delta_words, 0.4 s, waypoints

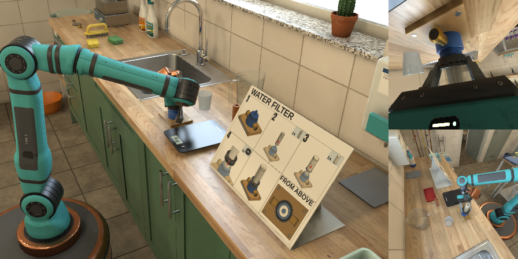R -74 699 1421, -21 57 79, -97 0 -26, 58. Base. Camera 771, 0 50 87, 100 0 0

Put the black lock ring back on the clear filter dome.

R cw 17 close 10 B500499500
